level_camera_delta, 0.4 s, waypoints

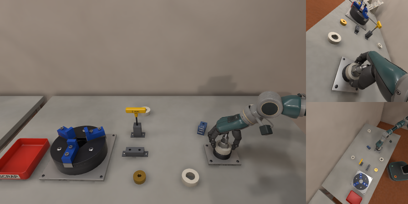R 254 535 511, 0 100 0, -96 -1 29, 52, tips 15 11 124, 24 78 125, 6 77 125, -10 43 56, -22 41 51. Base. Camera 590, -1 55 84, 100 2 0

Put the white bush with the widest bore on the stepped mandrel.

R499502500499499499499t500499500i500501500m500501500r500500500l501500500 B500500500
